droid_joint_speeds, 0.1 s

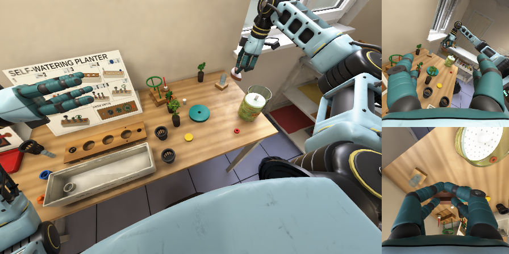R joints 92 64 -79 73 -89 99 38, 528 -437 214, 6 8 -99, -88 48 -1, 0, tips 19 -7 127, 19 4 125, -19 19 131, -19 -19 131. L joints 21 26 9 124 -79 77 -98, 436 117 358, 26 -96 -7, -88 -26 41, 112, tips 19 66 131, 19 -66 131, -19 -66 131, -19 66 131. Torso joints 730. Base. Camera 119 -27 557, 51 -20 -84, -37 -93 0

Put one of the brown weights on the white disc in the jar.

[-0.06, 0.69, 0.08, 0.84, -0.02, -0.06, 1.89, 1.00, 0.000, 0.000, 0.000, 0.000, 0.000, 0.000, 0.000, 0.000, 0.000, 0.000, 0.000, 0.000, 0.00, 0.00, 0.00, 0.00, 0.00, 0.00, 0.00, 0.00, 0.000, 0.000, 0.000, 0.000, 0.000, 0.000, 0.000, 0.000, 0.000, 0.000, 0.000, 0.000, 0.000, 0.000, 0.000, 0.00]
